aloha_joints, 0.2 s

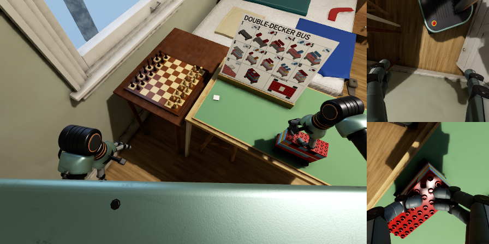R joints -11 53 106 49 -88 -4, 383 -456 133, 4 -6 -100, 95 30 3, 15, tips 0 -17 127, 12 16 128, -12 16 130. L joints -26 12 141 11 -114 -12, 255 261 151, 0 0 -100, -93 36 0, 126, tips 0 75 145, 12 -74 147, -12 -74 147. Torso joints 790. Base. Camera 109 7 773, 46 1 -89, 2 -100 0
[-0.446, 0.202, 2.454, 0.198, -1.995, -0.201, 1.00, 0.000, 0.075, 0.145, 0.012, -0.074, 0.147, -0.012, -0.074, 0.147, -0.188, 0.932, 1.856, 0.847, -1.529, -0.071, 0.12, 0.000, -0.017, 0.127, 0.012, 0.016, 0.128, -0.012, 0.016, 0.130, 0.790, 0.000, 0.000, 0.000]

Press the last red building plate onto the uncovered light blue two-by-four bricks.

[-0.432, 0.168, 2.455, 0.164, -2.018, -0.229, 1.00, 0.000, 0.075, 0.145, 0.012, -0.074, 0.147, -0.012, -0.074, 0.147, -0.186, 0.885, 1.804, 0.813, -1.516, -0.113, 0.00, 0.000, -0.012, 0.127, 0.012, 0.012, 0.129, -0.012, 0.011, 0.129, 0.789, 0.000, 0.000, 0.000]
